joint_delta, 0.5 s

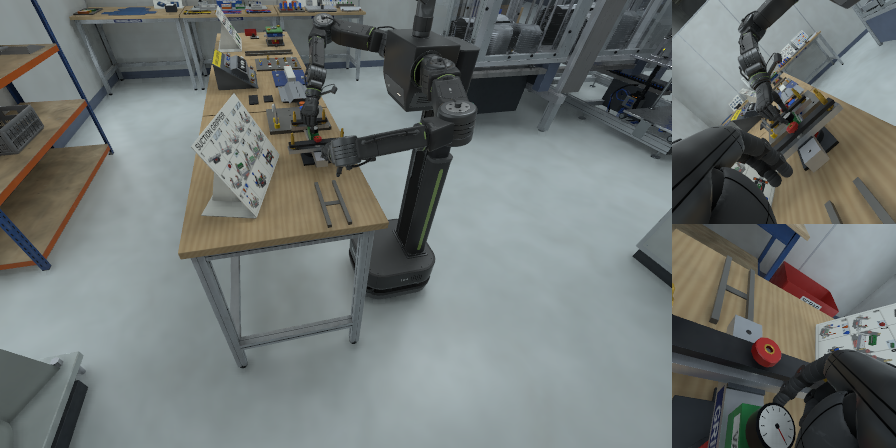R joints 101 38 -117 118 70 -34 31, 446 -29 1013, -3 1 -100, 51 86 0, 24, tips 5 14 105, 19 64 106, 5 37 59, -8 34 53, -18 33 48. L joints 81 77 -90 82 147 -81 -94, 445 355 1070, -1 -34 -94, -1 94 -34, 52, tips 13 -7 105, 20 -71 106, 6 -72 105, -9 -34 55, -18 -33 50. Torso joints 806. Base. Camera 655 1177 1595, -19 -71 -67, -97 23 2

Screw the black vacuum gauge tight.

R500501500500500500500476t497520499i504481497m500500500r500500500l500500500 L500500500501500501501501t500500500i500500500m500500500r500500500l500500500 B500500500
